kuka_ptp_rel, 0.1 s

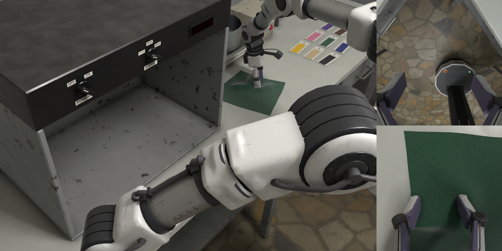R joints 84 67 49 -6 -47 -43, 231 -788 865, -22 8 -97, 35 94 0, 59. L joints 120 0 68 0 -52 0, 680 247 1120, 0 0 -100, 0 -100 0, 96. Torso joints 838. Camera 595 554 1800, -4 -75 -66, -100 5 1

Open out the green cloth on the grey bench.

R: PTP_REL {A1 -0.50, A2 -0.24, A3 -0.13, A4 -0.38, A5 -1.34, A6 1.62}
R: GRIP(59.1)
